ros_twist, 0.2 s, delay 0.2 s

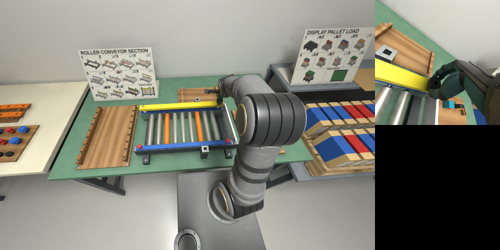R 518 -58 940, 0 2 -100, 92 -39 -1, 27, tips 11 21 104, 20 60 106, 5 60 105. Base. Camera 11 153 1466, 57 -4 -82, -7 -100 0

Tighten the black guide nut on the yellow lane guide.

twist: {linear: {x: 0.000, y: -0.004, z: 0.003}, angular: {x: -0.03, y: -0.01, z: -1.99}}
gripper: {position: 0.012}
thumb: {thumb_x: 0.000, thumb_y: 0.000, thumb_z: 0.000}
index: {index_x: 0.000, index_y: 0.000, index_z: 0.000}
middle: {middle_x: 0.000, middle_y: 0.000, middle_z: 0.000}
cmd_vel: {linear: {x: 0.000, y: 0.000}, angular: {z: 0.00}}
